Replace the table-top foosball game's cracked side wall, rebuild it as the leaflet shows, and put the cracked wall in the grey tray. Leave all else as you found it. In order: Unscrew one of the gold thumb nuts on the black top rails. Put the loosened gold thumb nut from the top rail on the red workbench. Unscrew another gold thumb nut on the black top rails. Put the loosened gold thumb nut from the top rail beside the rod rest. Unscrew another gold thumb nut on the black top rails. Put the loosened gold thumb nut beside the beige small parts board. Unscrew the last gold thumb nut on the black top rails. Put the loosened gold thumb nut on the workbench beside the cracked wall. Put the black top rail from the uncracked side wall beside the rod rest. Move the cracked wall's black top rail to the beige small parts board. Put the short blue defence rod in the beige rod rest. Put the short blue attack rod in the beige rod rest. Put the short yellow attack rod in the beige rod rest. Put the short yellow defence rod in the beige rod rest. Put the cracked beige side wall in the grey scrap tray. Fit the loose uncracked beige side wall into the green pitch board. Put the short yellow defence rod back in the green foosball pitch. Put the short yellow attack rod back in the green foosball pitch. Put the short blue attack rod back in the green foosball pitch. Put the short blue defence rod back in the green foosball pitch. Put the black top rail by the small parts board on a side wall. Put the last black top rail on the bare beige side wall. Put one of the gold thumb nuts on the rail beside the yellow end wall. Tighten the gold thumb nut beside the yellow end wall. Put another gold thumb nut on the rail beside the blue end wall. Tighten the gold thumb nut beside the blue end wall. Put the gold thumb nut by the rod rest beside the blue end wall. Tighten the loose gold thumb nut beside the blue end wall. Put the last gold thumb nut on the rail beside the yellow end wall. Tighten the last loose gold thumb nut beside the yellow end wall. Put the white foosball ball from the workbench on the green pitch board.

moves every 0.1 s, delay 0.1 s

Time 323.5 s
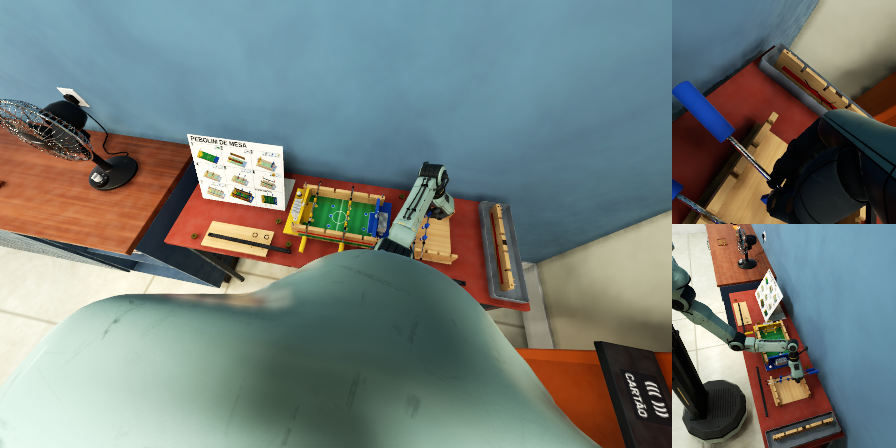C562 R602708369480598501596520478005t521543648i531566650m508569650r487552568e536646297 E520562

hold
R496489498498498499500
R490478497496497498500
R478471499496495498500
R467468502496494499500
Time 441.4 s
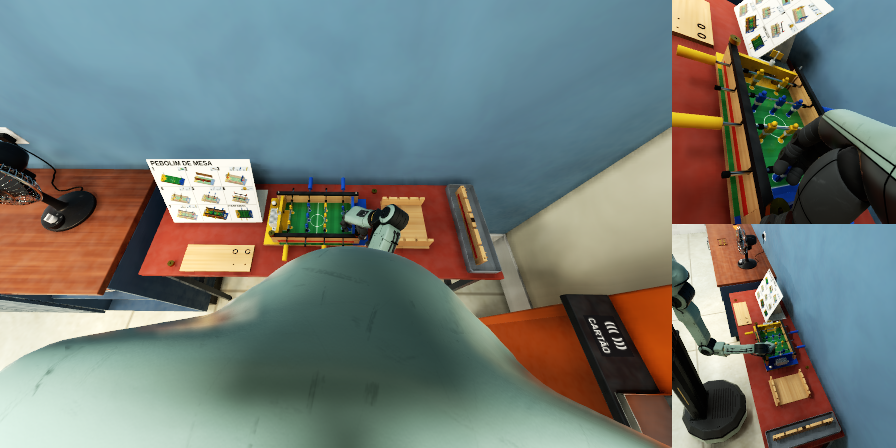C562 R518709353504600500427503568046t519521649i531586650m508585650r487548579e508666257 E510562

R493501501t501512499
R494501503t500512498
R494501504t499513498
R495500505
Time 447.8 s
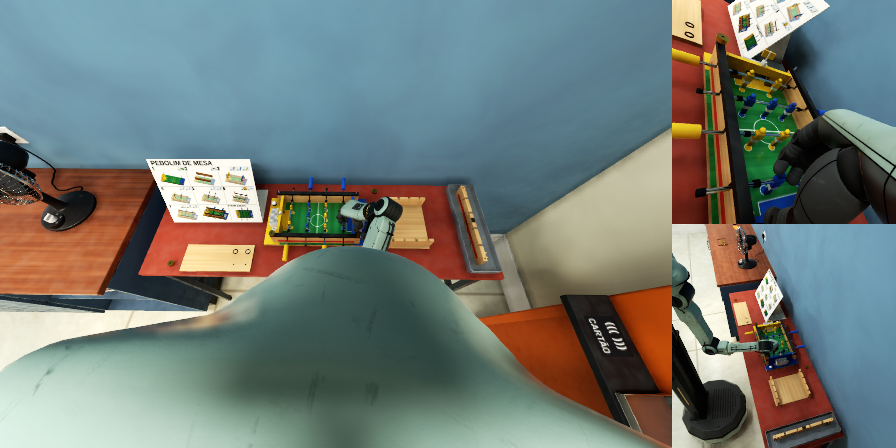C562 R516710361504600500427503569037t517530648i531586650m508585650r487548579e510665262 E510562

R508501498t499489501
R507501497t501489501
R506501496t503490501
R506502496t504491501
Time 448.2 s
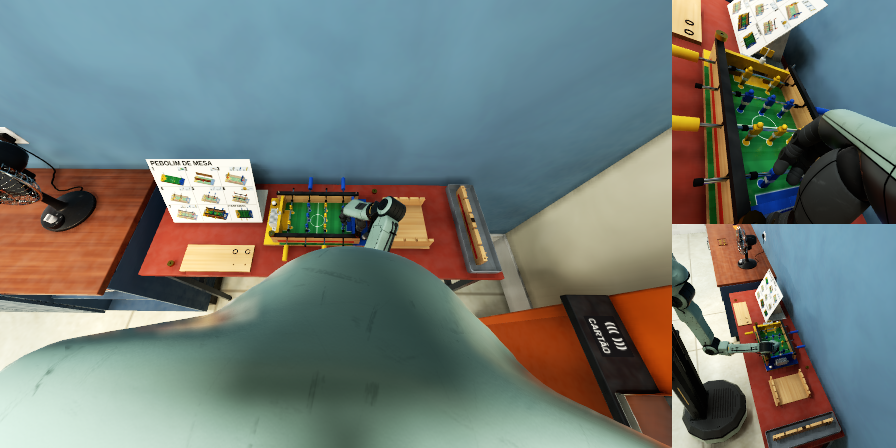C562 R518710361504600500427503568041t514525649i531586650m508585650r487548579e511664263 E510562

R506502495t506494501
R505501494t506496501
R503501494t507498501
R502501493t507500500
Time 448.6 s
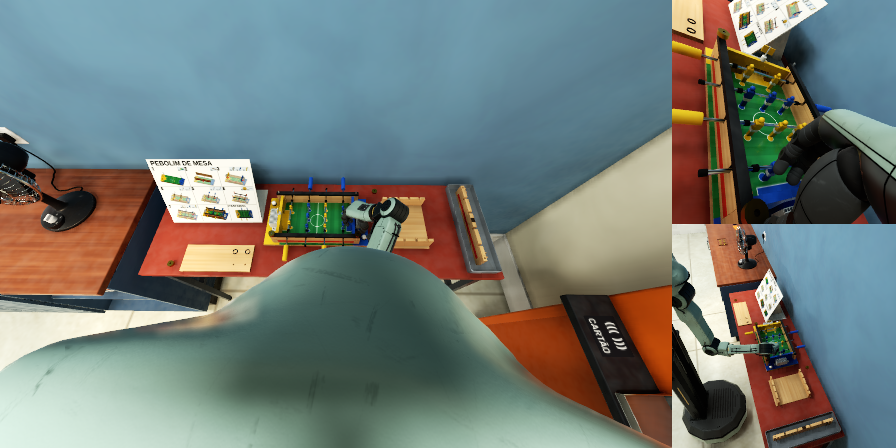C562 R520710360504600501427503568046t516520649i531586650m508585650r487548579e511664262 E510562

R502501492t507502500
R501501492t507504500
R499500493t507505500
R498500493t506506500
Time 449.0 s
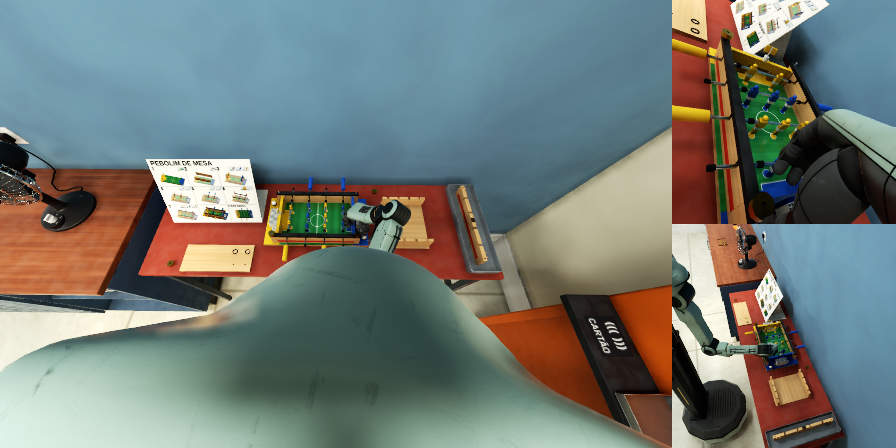C562 R521710357504600500427503568046t518520649i531586650m508585650r487548579e510665261 E510562

R497501493t506507499
R496501494t506508499
R495501494t506509499
Rt505511499
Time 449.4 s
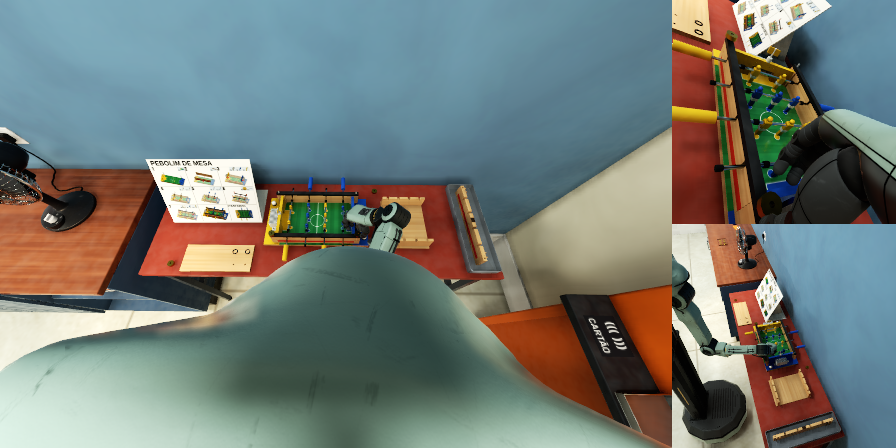C562 R520710355504600500427503568046t521521649i531586650m508585650r487548579e509665259 E510562

Rt504512499
Rt502512499
Rt501513498
Rt500513498
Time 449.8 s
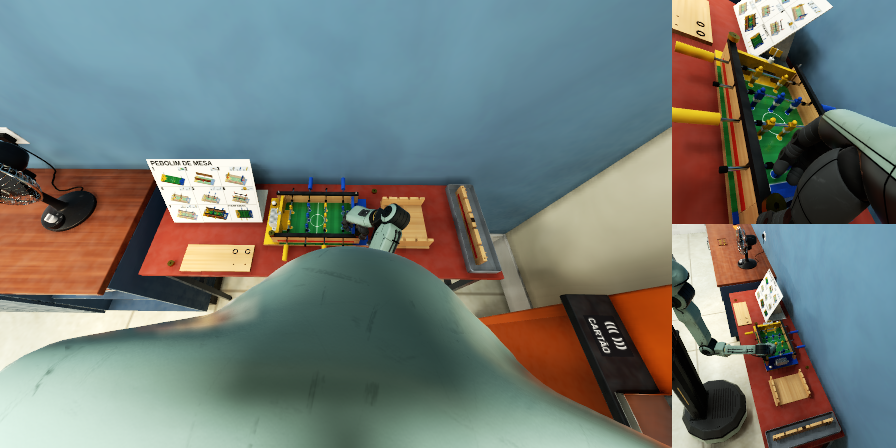C562 R520710354504600500427503568044t523523649i531586650m508585650r487548579e509665259 E510562

Rt500514498
R496500500t499514498
R494500499t499515498
R492500499
R492500500t499516497
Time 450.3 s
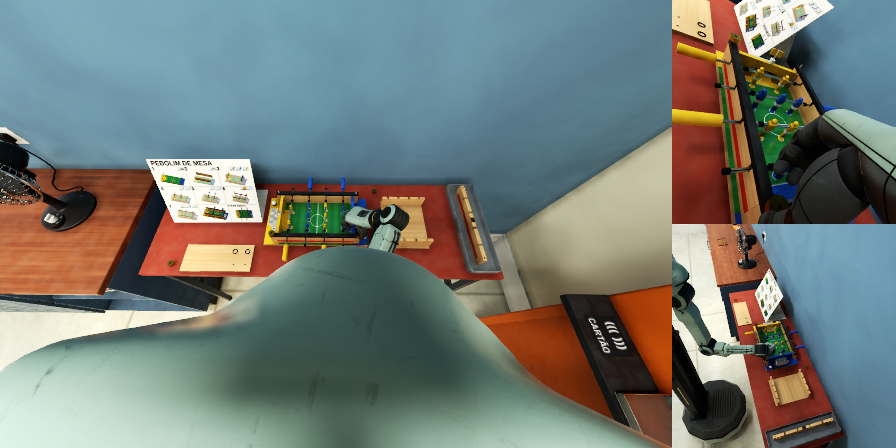C562 R519710353504600500427503568043t522524649i531586650m508585650r487548579e508665257 E510562

R492500501
R493500502t497515497
R494500504t496513497
R495500504t494507498
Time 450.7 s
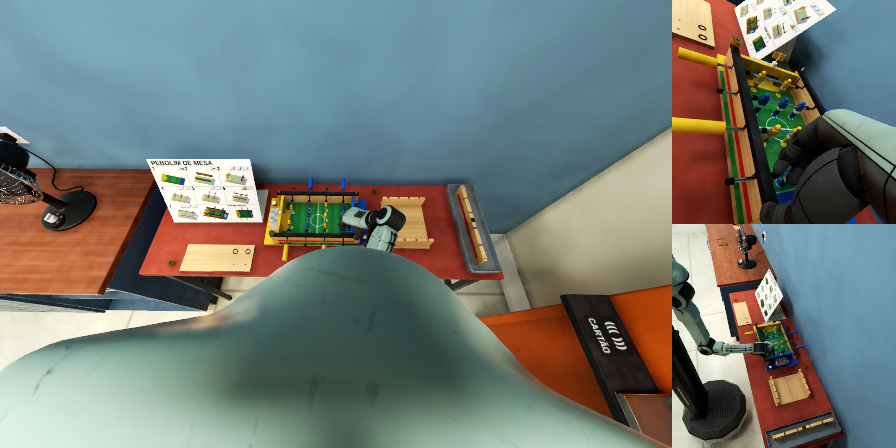C562 R516710353504600500427503569030t523536647i531586650m508585650r487548579e508666256 E510562

R496500504t494502499
R497500503t494498500
R497500504t495495501
R497500505t496493501
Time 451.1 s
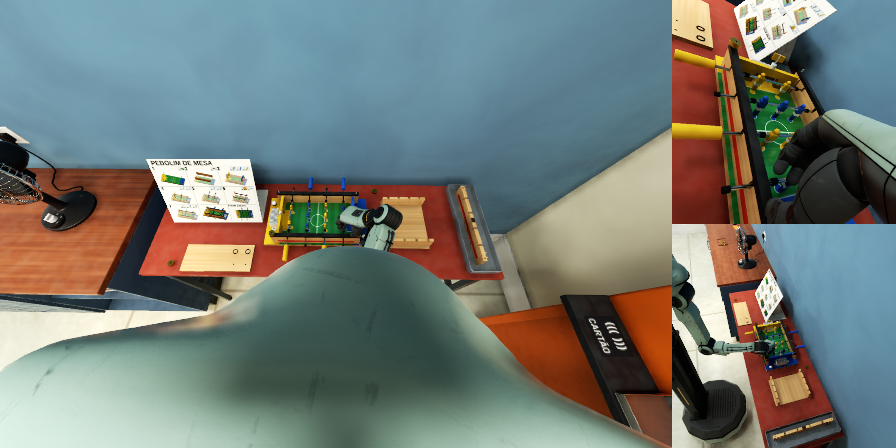C562 R514710355504600500427503569030t520537647i531586650m508585650r487548579e508666257 E510562

R498500505t496493501
R499500506t496493501
R500500506t496493501
R501500506t496493501
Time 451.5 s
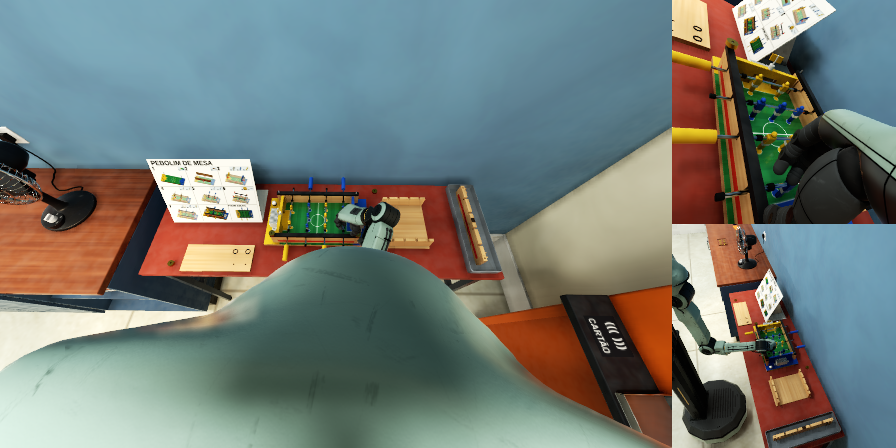C562 R513710357504600500427503569036t519531648i531586650m508585650r487548579e508665258 E510562

R502500506t496493501
R503501506
R504501506t497493500
R505500505t497494500
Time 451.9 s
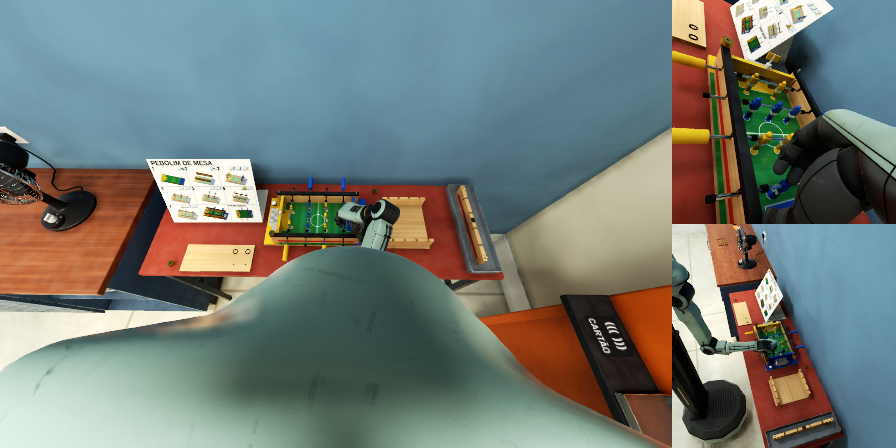C562 R513710359504600500427503569038t519529649i531586650m508585650r487548579e509665260 E510562

R506501503t497493500
R506501503t497493501
R507501503
R508501502t497492501
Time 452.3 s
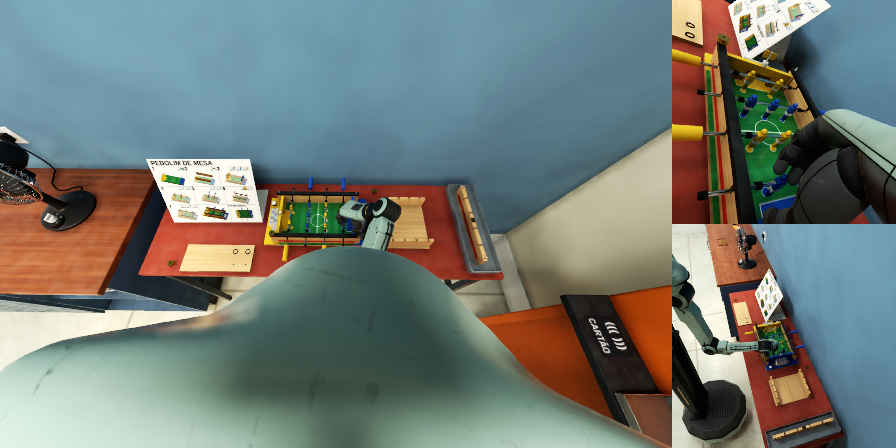C562 R515710361504600500427503569038t519529648i531586650m508585650r487548579e510665262 E510562

R508501500
R508501499t498491501
R507501497t499490501
R507501496t501491501
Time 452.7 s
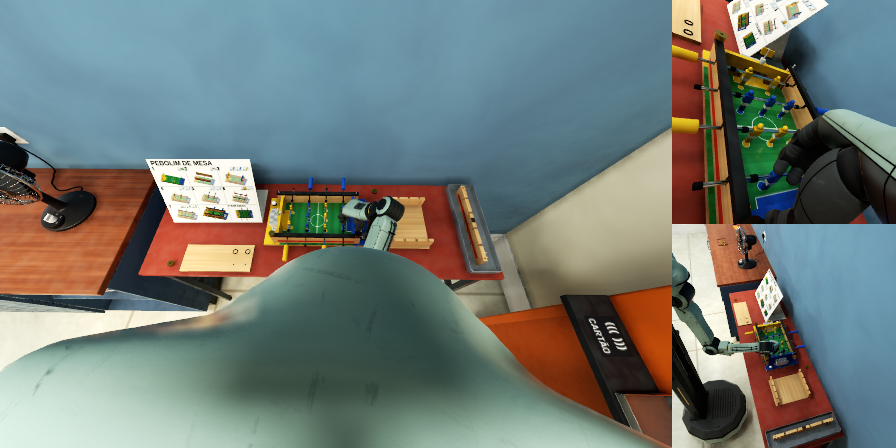C562 R517710361504600500427503568038t516528648i531586650m508585650r487548579e510664263 E510562

R507501496t502491501
R506501495t504491501
R505501494t505493501
R504501494t506495501
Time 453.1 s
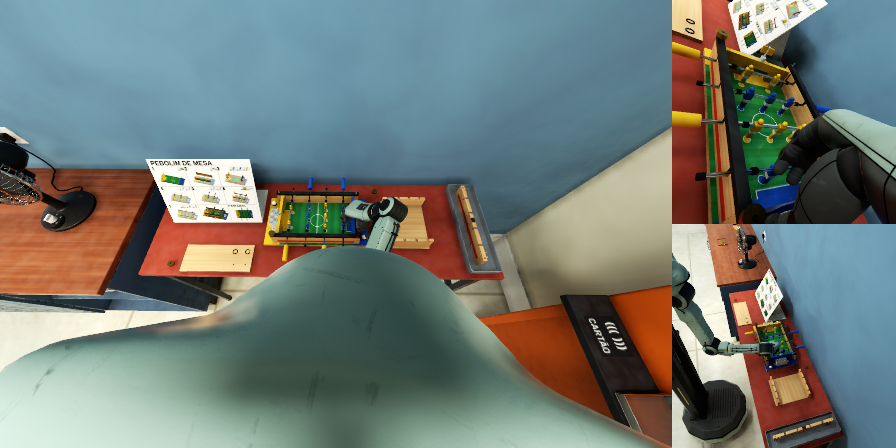C562 R519710360504600500427503568043t515523649i531586650m508585650r487548579e511664263 E510562

R503501493t507497500
R502501492t507499500
R501501492t507501500
R500501492t507504500
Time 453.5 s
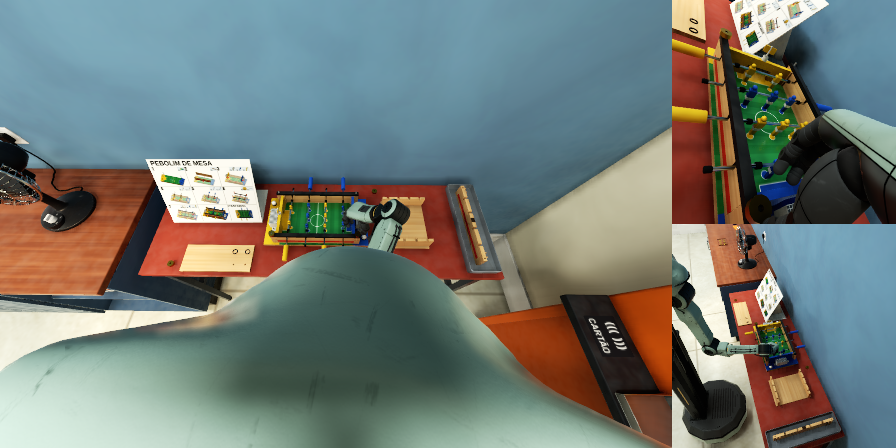C562 R521710358504600501427503568047t517519649i531586650m508585650r487548579e511665261 E510562

R499501493t507505500
R498500493t506507500
R497500494t506508500
R496501494t505509499
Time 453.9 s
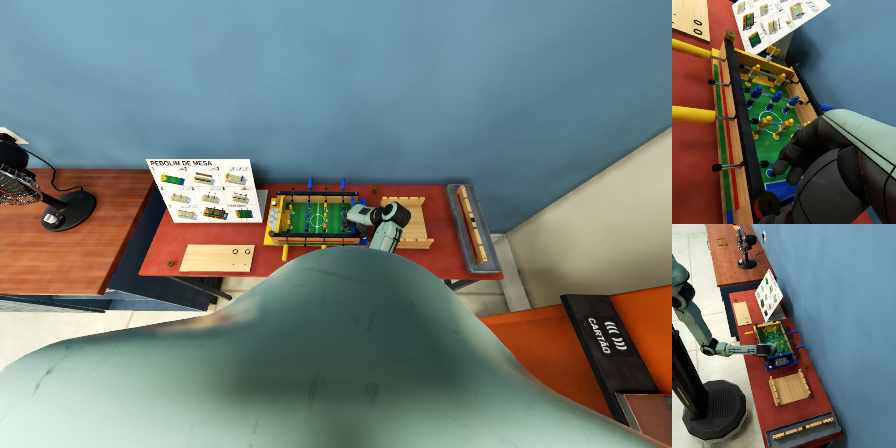C562 R521710356504600500427503568046t520520649i531586650m508585650r487548579e510665260 E510562

R496501496t504510499
Rt503511499
Rt502512499
hold
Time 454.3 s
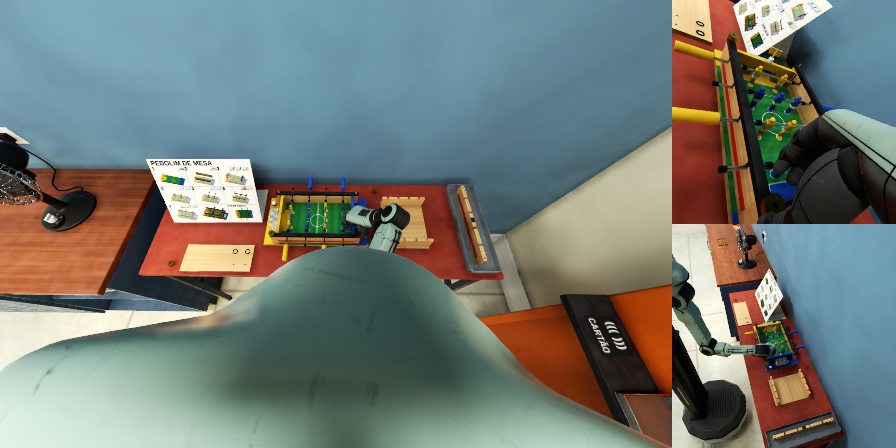C562 R520710355504600500427503568045t522522649i531586650m508585650r487548579e509665259 E510562

Rt501513498
R496500499t501514498
R494500498
R492500499t501515497
R492500499t501515497
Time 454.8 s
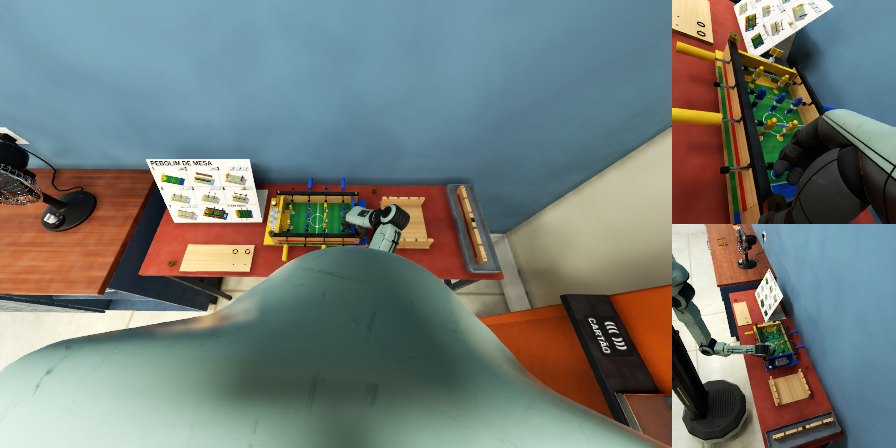C562 R519710354504600500427503568044t521523649i531586650m508585650r487548579e508665258 E510562

R493500500t500516497
R493500502t498515497
R494499503t496512498
R495499503t494508498
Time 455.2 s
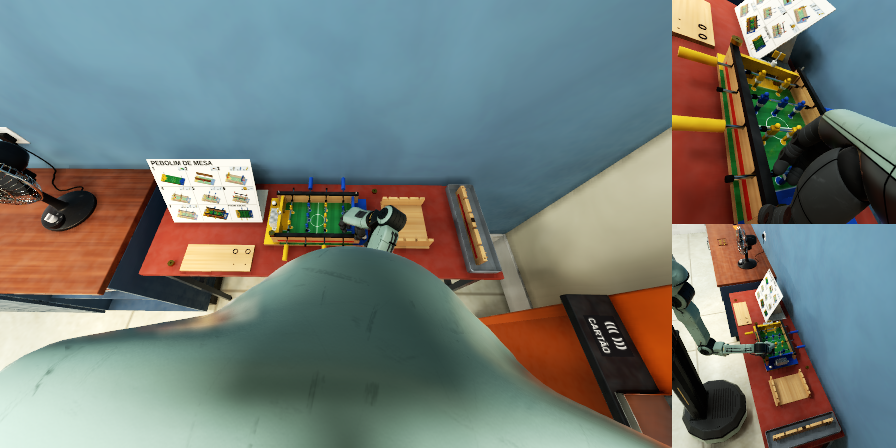C562 R516710353504600500427503569033t525533648i531586650m508585650r487548579e508666256 E510562

R496500503t494503499
R496500503t494499500
R497500504t495496501
R497501505t495494501
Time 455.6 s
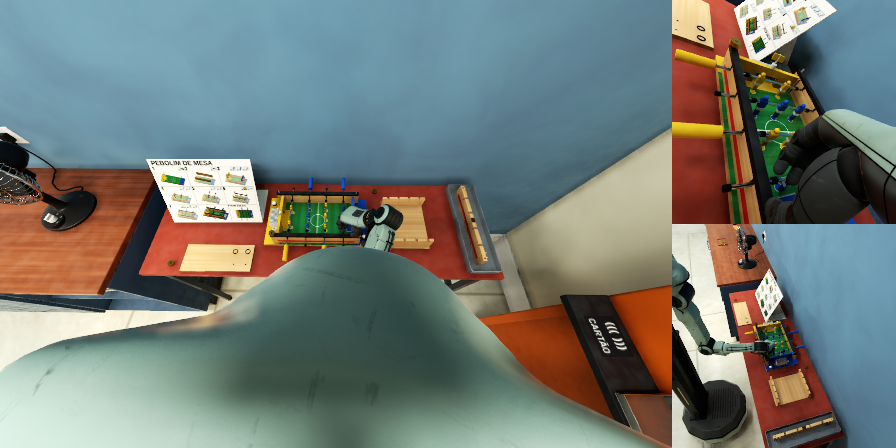C562 R514710354504600500427503569029t521537647i531586650m508585650r487548579e508666257 E510562

R498501505t495493501
R499501506t495493501
R501501507t495493501
R502501507t495493501
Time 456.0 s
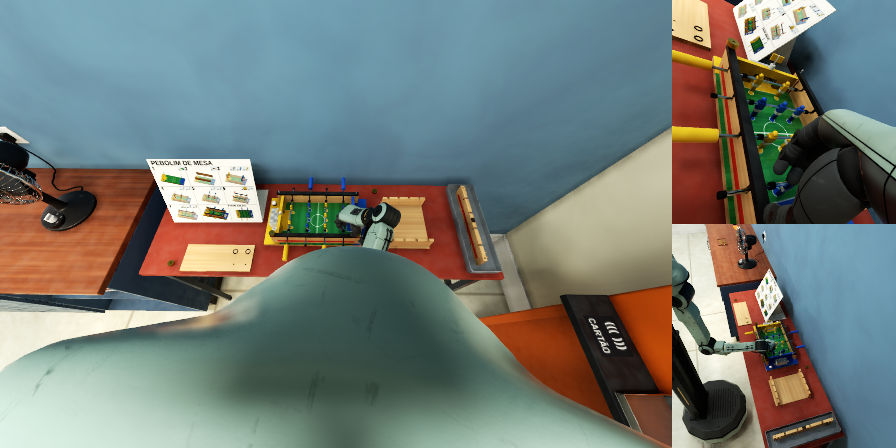C562 R513710356504600500427503569034t520532648i531586650m508585650r487548579e508665258 E510562

R502501506t495492501
R503500506t496491501
R504500505
R504500505t496491500
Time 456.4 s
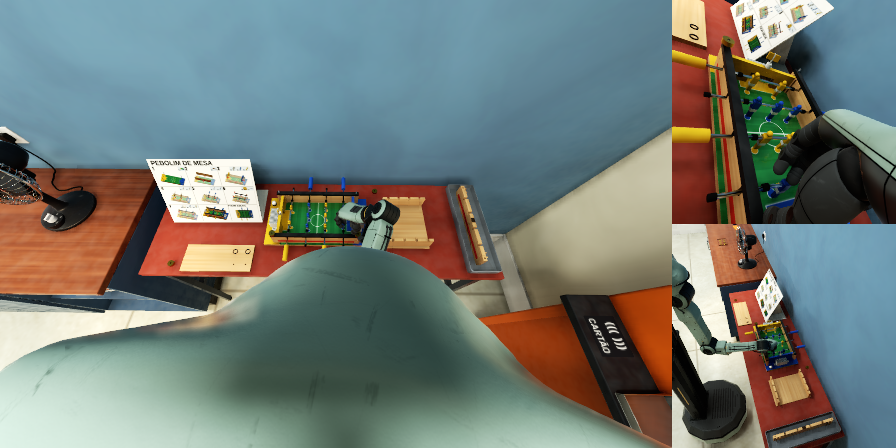C562 R513710359504600500427503569037t519530649i531586650m508585650r487548579e509665260 E510562

R505501504
R506501503t497491500
R507501502t497491501
R508501502
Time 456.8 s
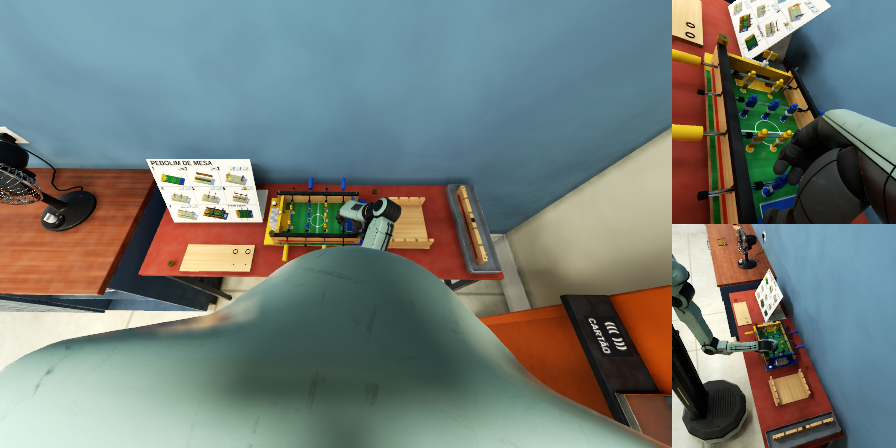C562 R515710361504600500427503569038t519529648i531586650m508585650r487548579e510665262 E510562

R508501502t497490501
R507501503t498490501
R509500503t500491501
R511500503t502494501
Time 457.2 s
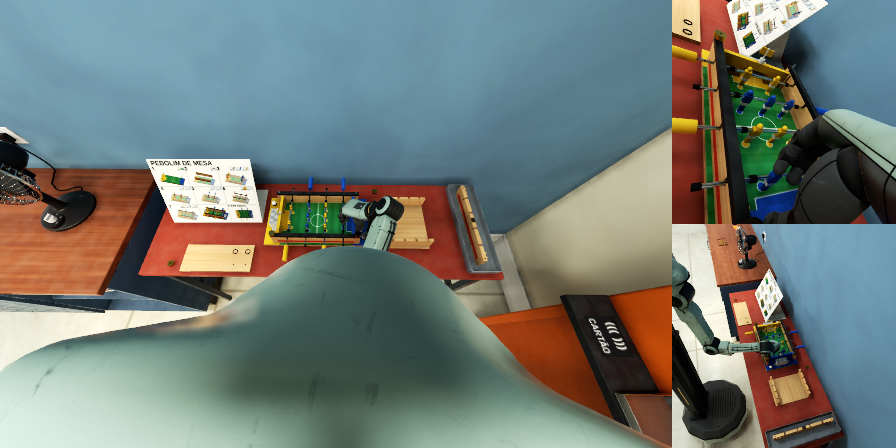C562 R517710362504600500427503569042t516524649i531586650m508585650r487548579e511664264 E510562

R511500500t503500500
R512501495t503506499
R508501495t502507499
hold
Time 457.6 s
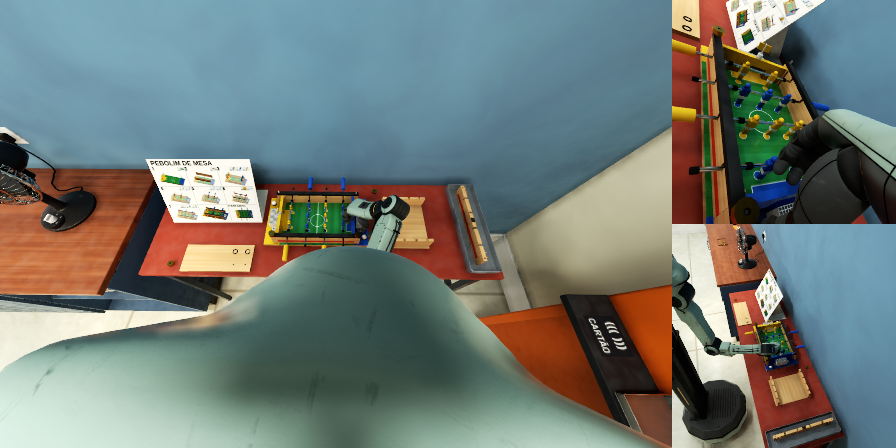C562 R522710362504600500427503569044t519522649i531586650m508585650r487548579e512664265 E510562

Rt501503500
R500500500
hold
R503499495
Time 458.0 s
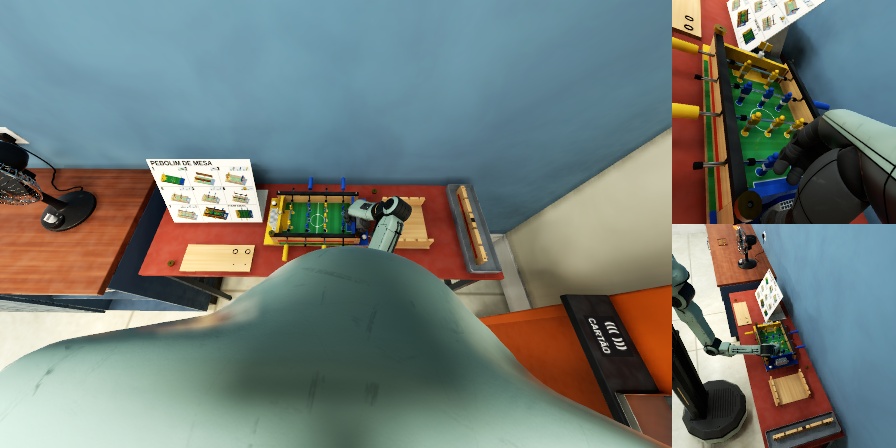C562 R522710361504600500427503568040t520526649i531586650m508585650r487548579e512664265 E510562

R506499489
R504500486
R501499486
R498500485
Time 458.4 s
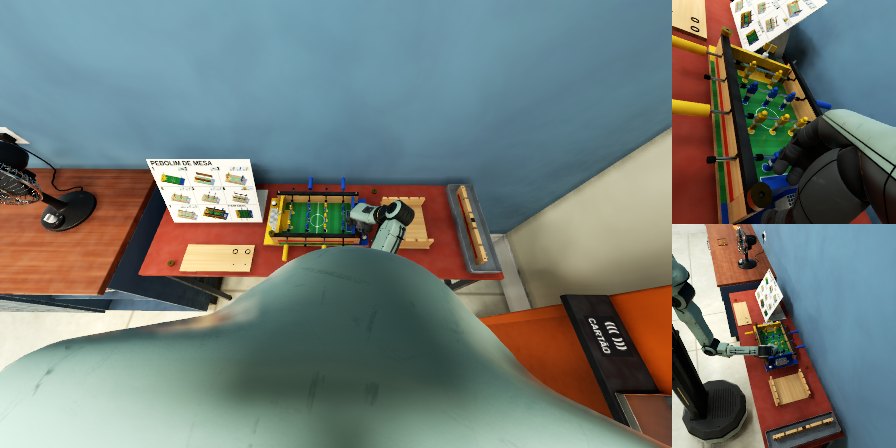C562 R524710356504600500427503569040t520527649i531586650m508585650r487548579e511665261 E510562

R496501486t500501500m500499500
R497501491t500504500i500496500m500496500
Rt500508500i500493500m500492500
R500500500500501500500t500510500i500490500m500490500
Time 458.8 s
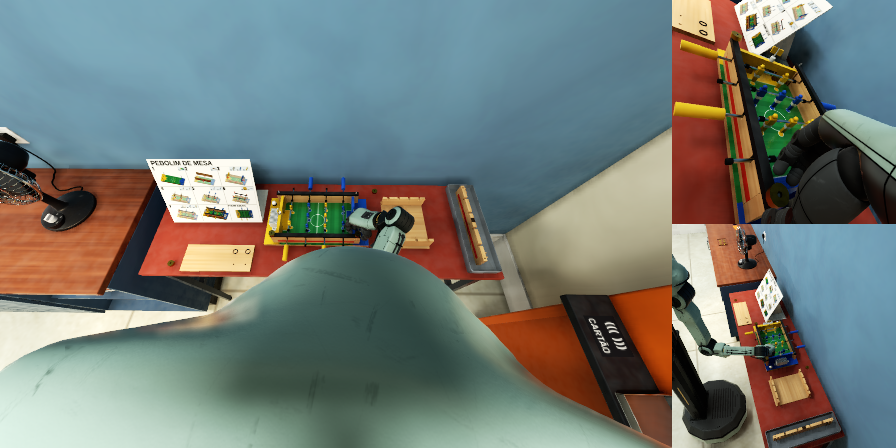C562 R523710352504600500427503569033t520530649i531582650m508581650r487548579e509665257 E510562

Rt500507500m500497500
R500501500t500503499i499499500m500499499
R500501500499502500500t500507498i499499499m500498499r500500497
R499501500499516500500t501512496i499497498m500495498r500500496
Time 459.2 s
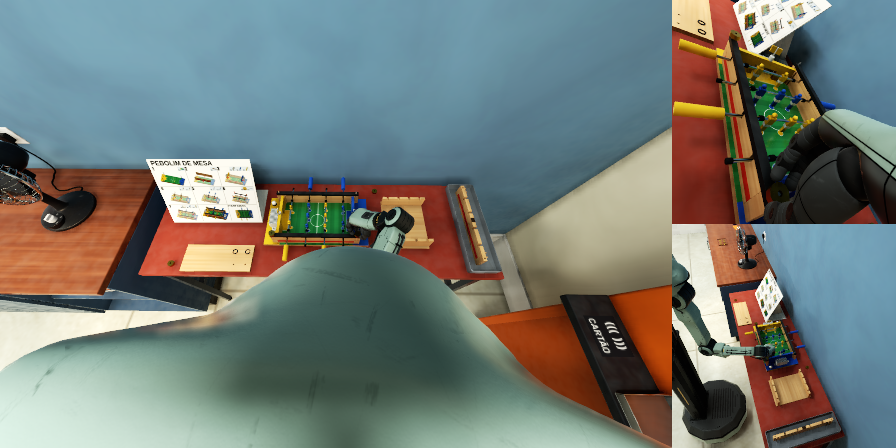C562 R523711352504600500429503570022t520536648i530577649m508576649r487548579e509665257 E510562

R499500500500532500500t501512496m500495498
R498500500501537500500t502513496i500496499m500495498r500500497
R498500500501534499500m500496499r500500497
R498499500501532499500t503512497r500500497
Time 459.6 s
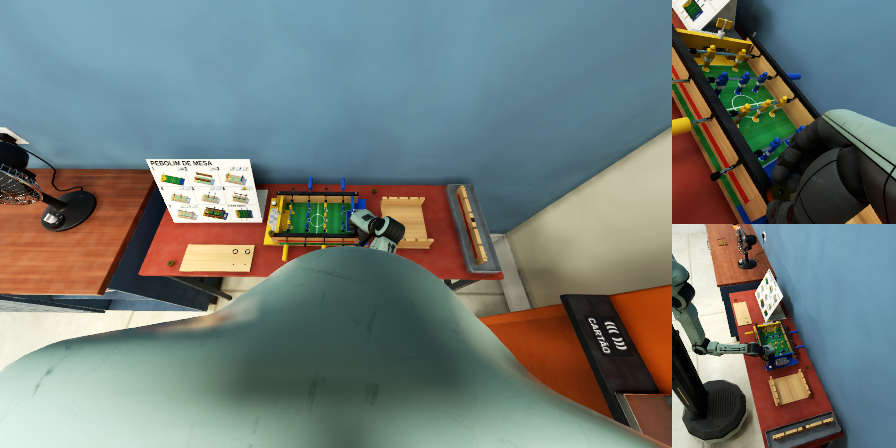C562 R524711352503600497465504594018t518537647i530575649m508574648r487548575e504666248 E510562

R498500501501530500500i499496499r500501497
R498500501501528500500i499495499r500501497
R498499500500527499500t504513497r500501497
R498500500500526499500r500501497
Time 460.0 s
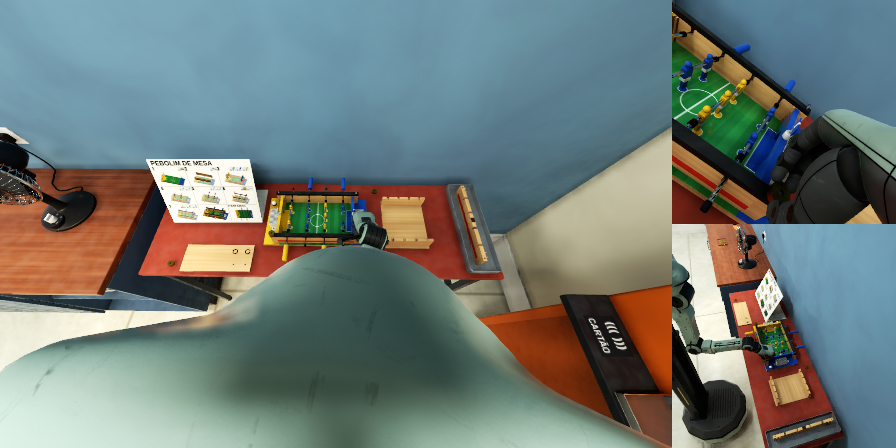C562 R525711350502600496514504599018t518538647i530575649m508574649r487550570e500666237 E510562

R498500501501526500500
R498500501501526500500
R498500501500526499500m500495498r500502499
R498500501500527499500
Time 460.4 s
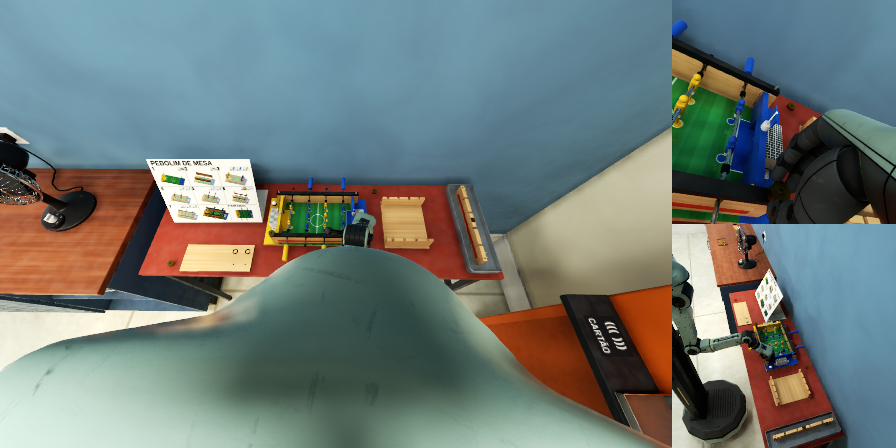C562 R526711349501600496551503586018t518538648i530575649m508574649r487551568e501666236 E510562

R498500501500529500500
R499500501500529500500
R499500501500531500500
R498500502499534500500
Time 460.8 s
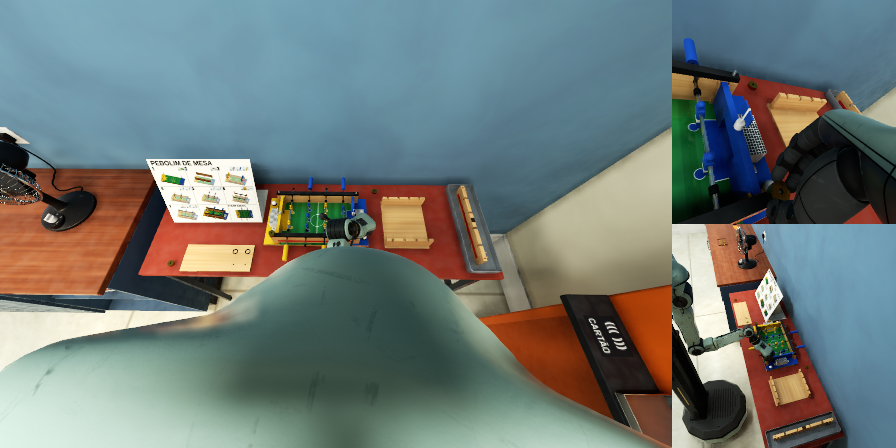C562 R526711348499600497584503555018t519538648i530576649m508574649r487552568e503666242 E510562

R499500502499537500500
R499501502499540500500
R499501502499542500500t503510497
R499500502499531500500t501504499i500497499m500498499
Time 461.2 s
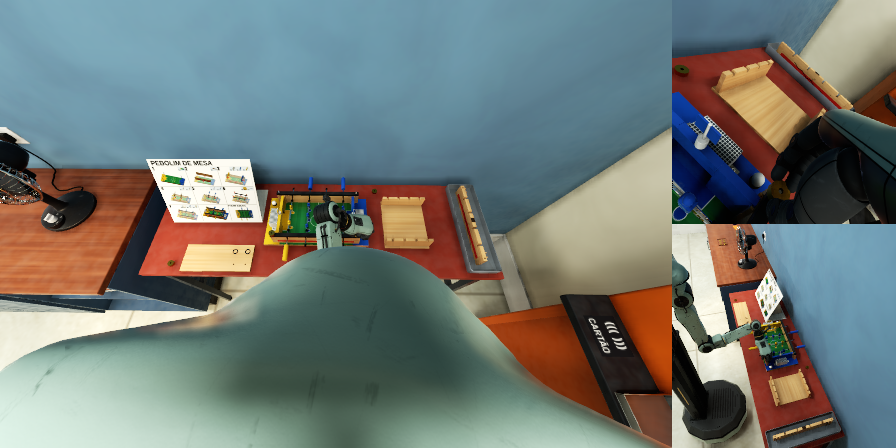C562 R525711347497600497600503506018t519539648i530576649m508574649r487552568e502666254 E510562

Rt499500500i500501500m500501500
R499500501499502500500t500499500
hold
Rt501499500i500501500m500501500
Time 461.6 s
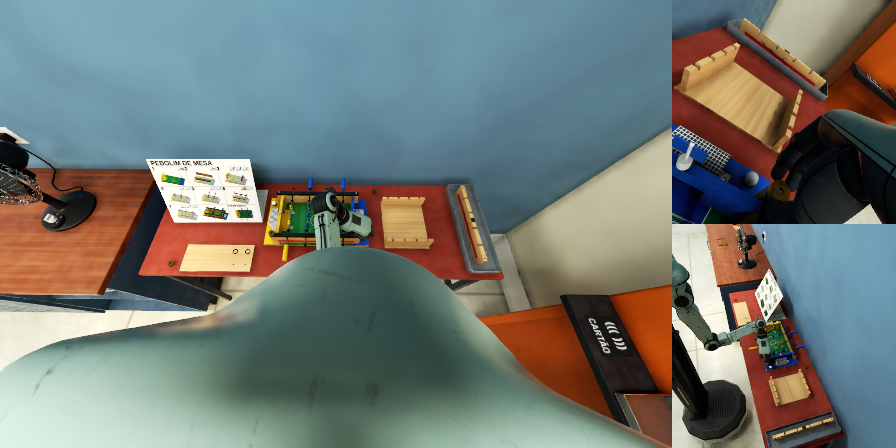C562 R524711346497600497599503487021t518537648i531578649m508576649r487552568e501665263 E510562

Rt501498500i500502500m500502500
Rt500494500i500506500m500507500r500499502
Rt500492500i500508500m500509500r500498506
Rt500492501i500506501
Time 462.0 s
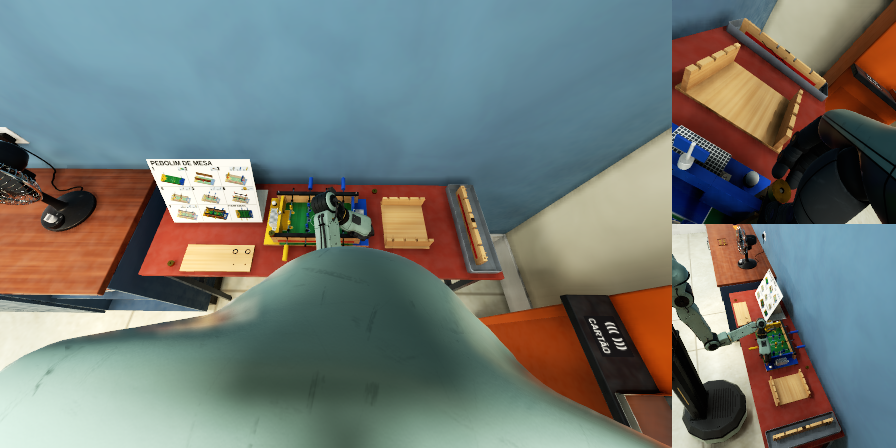C562 R524711346497600497599503487032t519532648i531583649m508583649r487551570e501665263 E510562

Ri500502501m500503501r500499507
R500500500500495500500r500499506
R501500500500478500500r500498505
R501500499500463500500r500499503
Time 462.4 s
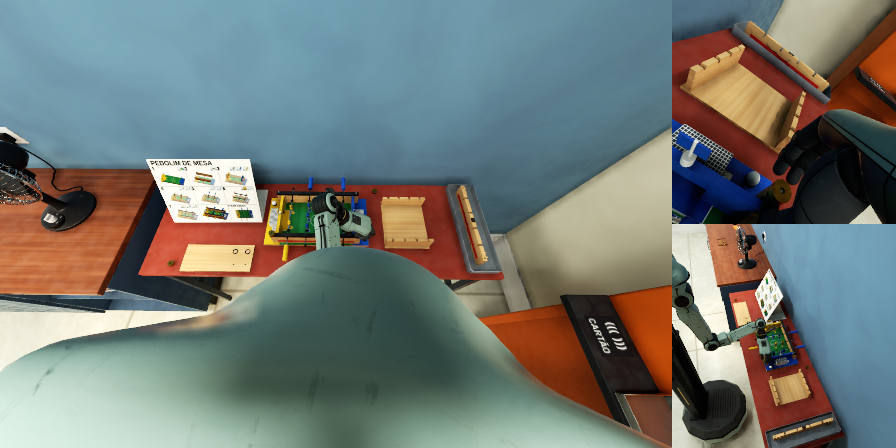C562 R524711346497600497600503495040t519527649i531585650m508586650r487549577e501665262 E510562

R500500498501460500500
R500499498501461500500r500500501
R500499499501464500500
R501500500501467500500
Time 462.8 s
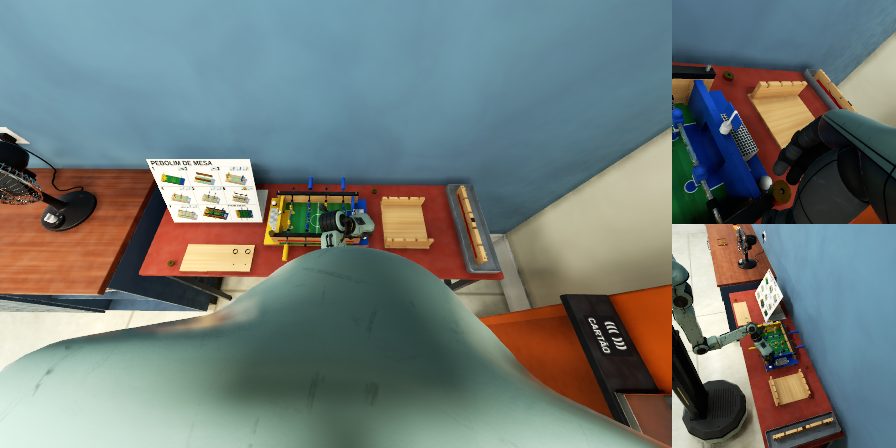C562 R525711348499600495586503551039t519527649i531585650m508586650r487548579e503666246 E510562

R501500500501469500500
R500499500501471500500
R500499499501473500500
R501500500501474501500
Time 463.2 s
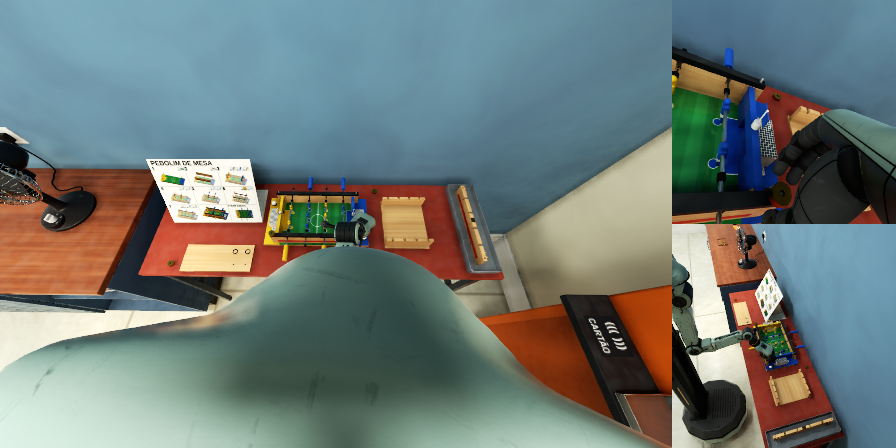C562 R526711350502600495549503587039t519527649i531585650m508586650r487548580e502666236 E510562

R501500500501474501500
R501500500501474500500
R500500499500474500500
R500500499500474500500
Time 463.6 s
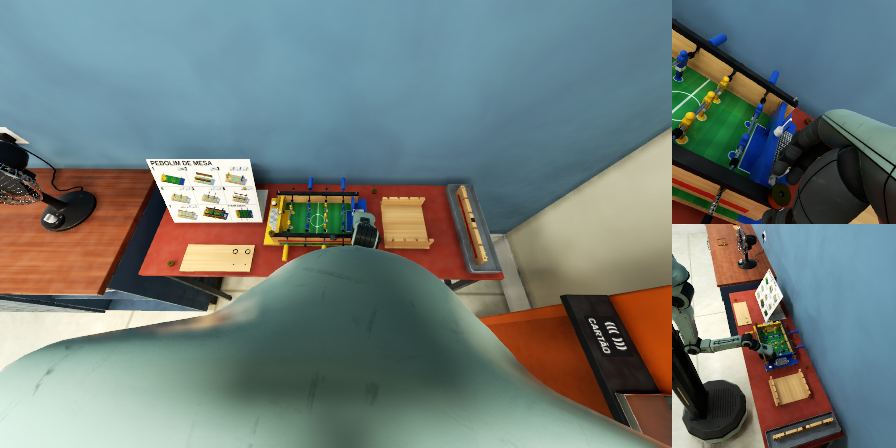C562 R525711351503600497511503599039t519527649i531585650m508586650r487548580e500666237 E510562

R501500500500473500500
R501500501500471501500
R501500500499470501500
R501500500499469500500
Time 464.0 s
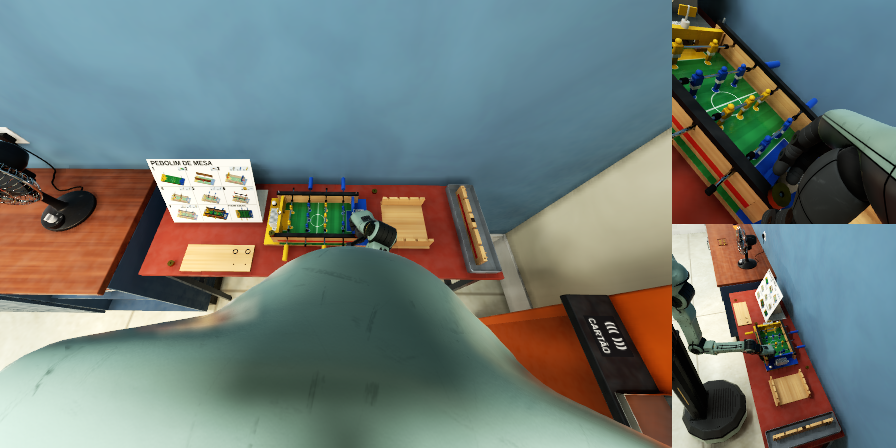C562 R524711351504600498468503595039t519527649i531585650m508586650r487548580e503666245 E510562

R500500500500465500500
R501500500500460500500
R501500501499457500500t500504500i500495500m500496500
R501500501498454500500t500507500i500491500m500493500
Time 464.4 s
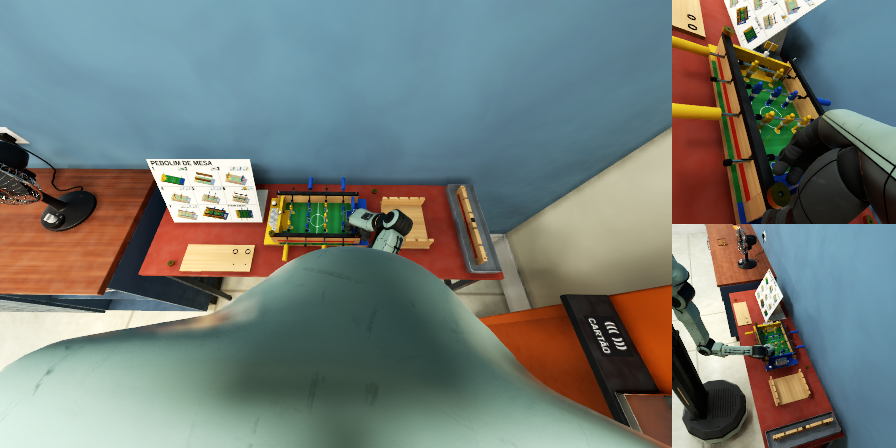C562 R523711352505600502420503560038t519528649i531584650m508585650r487548580e511665260 E510562

R501500500498463501500t500510500i500489500m500490500
R500500500499483501500t500510500m500495500
R499500499499507500500t500504500i500495500m500494500
R499500499499530500500t501502499i500497499m500499499
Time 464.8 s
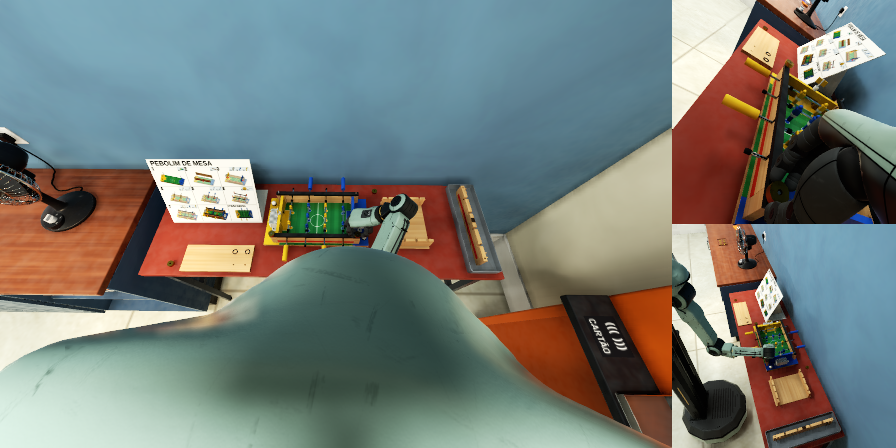C562 R522711351504600502407503537021t519535649i531574651m508576650r487548580e514663267 E510562

R499500499499543500500t502508497i499495498m500497498r500500498
R499500499500545500500t503514495i499493497m500495497r500500496
R500500500501543499500t502514496m500494498
R500500500501538499500i499493498m499493498r500500496
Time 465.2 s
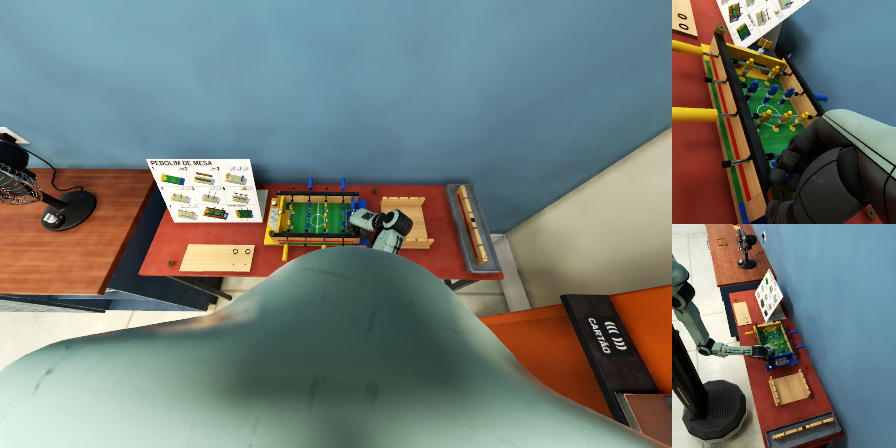C562 R524711352504600498448503585017t519537648i531572649m508575649r487548576e506666251 E510562

R499499500501534499500r500500497
R499499500500533499500r500500497
R500500500501530500500r500501497
R500500500501528500500
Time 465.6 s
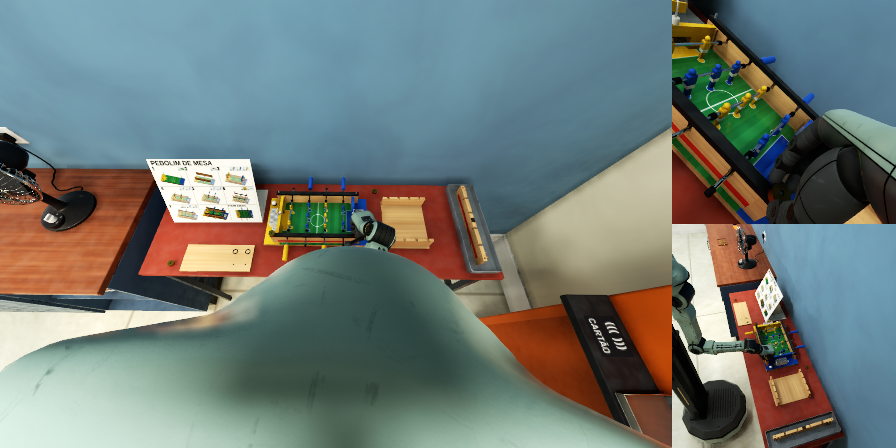C562 R525711351503600497494503600016t518537648i531571650m507574649r487549572e501666239 E510562

R500499500500527499500r500501497
R500499500500527499500
R500500500501527499500t504513497r500501497
R500500500501526499500t504508498i499496499m501497499
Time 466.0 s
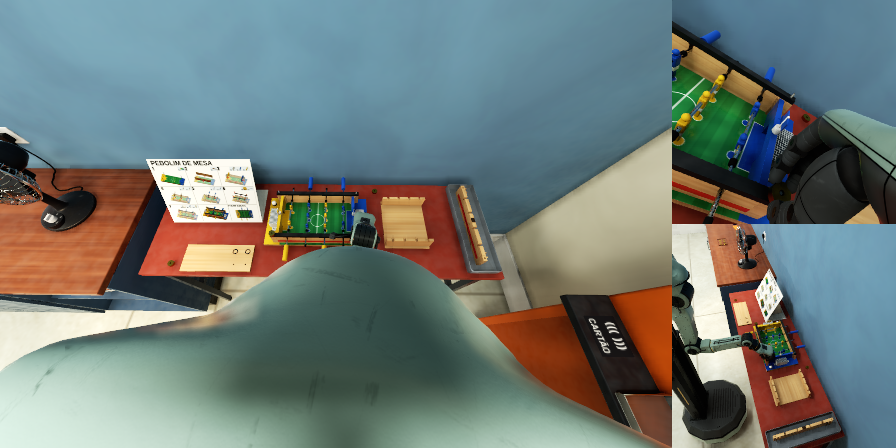C562 R526711350502600496530503595016t518537648i531572650m507574649r487550570e501666235 E510562

R500499500500525500500r500501498
R500500500500526500500r500502499
R500500501500528500500t505508498i498495498m500495498
R500500500499530500500
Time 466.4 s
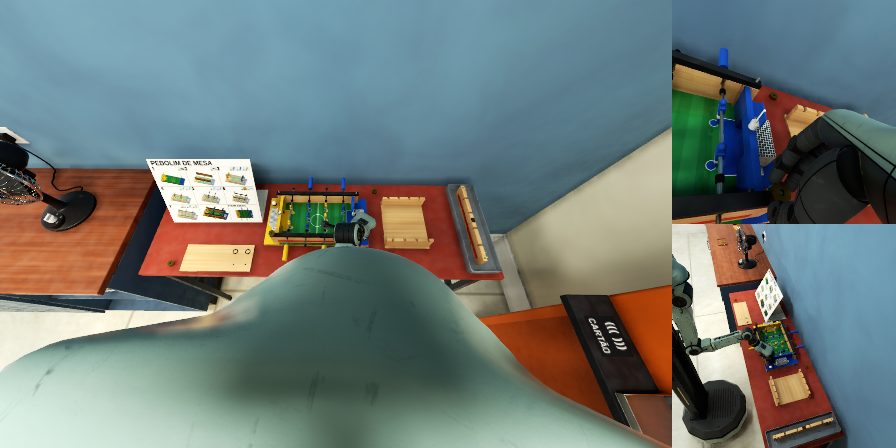C562 R526711349500600496569502572017t517537648i532572650m509575650r487552567e503666237 E510562

R500500500499531500500t506509498m499494498
R501500500499534500500t504509498
R501501498499538500500t501509498i499495499m499492497
R500500498499534500500t501507498i499497499m500493497
